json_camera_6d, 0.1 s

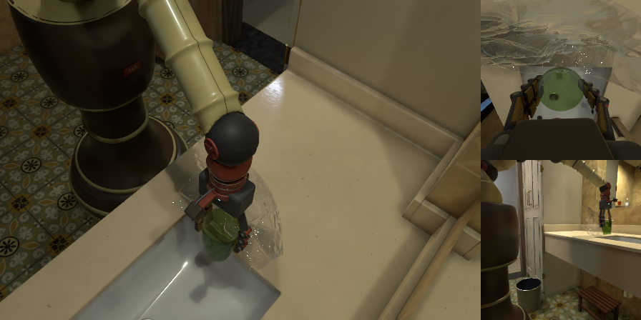R -39 149 821, -10 65 75, 79 51 -34, 81. Camera 1623, 3 -59 -81
{"arm": {"position": [-0.039, 0.149, 0.821], "rotation": [0.605, -0.561, 0.565, 0.790, 0.509, -0.341], "gripper": 0.081}}

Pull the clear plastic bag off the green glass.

{"arm": {"position": [-0.040, 0.152, 0.827], "rotation": [0.612, -0.557, 0.561, 0.785, 0.515, -0.345], "gripper": 0.071}}
